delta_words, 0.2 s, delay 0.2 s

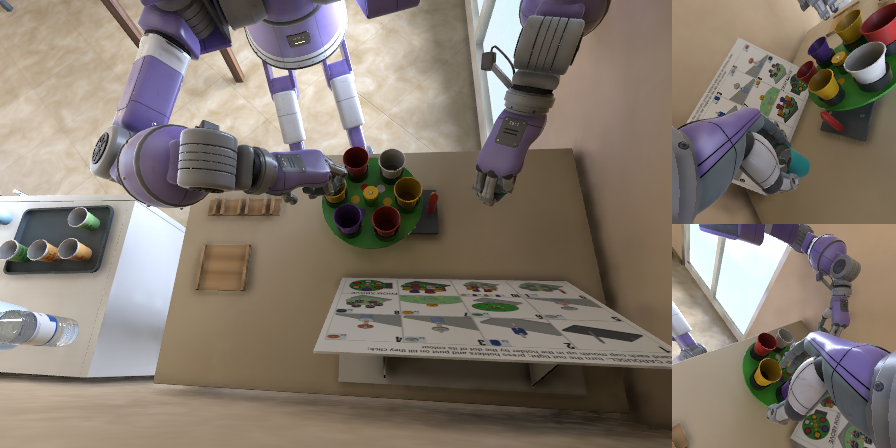R -114 558 289, 1 100 0, 93 -1 37, 60, tips 15 9 124, 24 84 126, 6 84 125, -10 40 66. L 204 590 297, 21 96 -16, 59 1 81, 38, tips 15 -19 124, 24 -71 126, 7 -72 125, -10 -41 61. Camera 721, -12 92 37, 99 13 0

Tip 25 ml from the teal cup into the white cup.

R left 12 near 6 tipaway 0t500501500i500500500m500500500r500500500 L left 62 up 30 away 24 cw 19 close 15t500497500i500500500m500502499r500500500
